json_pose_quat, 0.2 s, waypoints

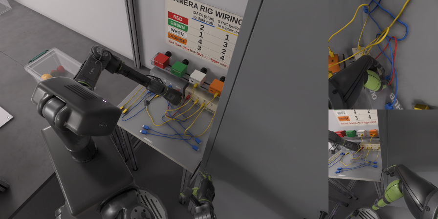R 312 -145 135, -14 61 -78, 98 22 0, 96, tips 15 -12 123, 21 106 124, 4 106 125, -13 107 122, -28 104 102. L 554 324 23, 56 40 -73, -33 91 24, 13, tips 14 -28 124, 15 -67 125, 6 -43 74, -10 -40 66, -21 -39 60. Base. Camera 61 -356 1085, 30 50 -81, 85 -53 -1
{"right": {"position": [0.312, -0.145, 0.135], "rotation": [0.261, -0.591, -0.735, -0.207], "gripper": 0.096, "thumb": [0.015, -0.012, 0.123], "index": [0.021, 0.106, 0.124], "middle": [0.004, 0.106, 0.125], "ring": [-0.013, 0.107, 0.122], "little": [-0.028, 0.104, 0.102]}, "left": {"position": [0.554, 0.324, 0.023], "rotation": [0.325, -0.118, 0.922, 0.174], "gripper": 0.013, "thumb": [0.014, -0.028, 0.124], "index": [0.015, -0.067, 0.125], "middle": [0.006, -0.043, 0.074], "ring": [-0.010, -0.040, 0.066], "little": [-0.021, -0.039, 0.060]}, "base": [0.000, 0.000, 0.000]}

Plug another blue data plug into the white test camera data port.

{"left": {"position": [0.554, 0.329, 0.018], "rotation": [0.349, -0.116, 0.918, 0.151], "gripper": 0.018, "thumb": [0.017, -0.022, 0.125], "index": [0.015, -0.068, 0.125], "ring": [-0.010, -0.040, 0.065]}}
